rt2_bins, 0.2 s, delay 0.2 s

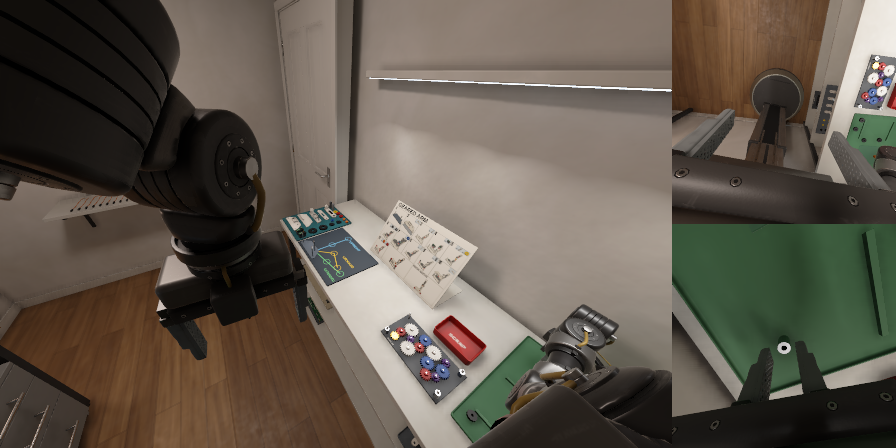R 183 -773 49, 0 0 -100, 4 100 0, 28. L 316 -1 537, 0 0 -100, 0 -100 0, 110. Base. Head -23 34. Camera 132 -35 800, 76 -32 -57, -39 -92 0

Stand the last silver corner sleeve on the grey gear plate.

0 128 128 121 128 128 128 191 128 128 128 128 128 128 0 128 128 128 128 128
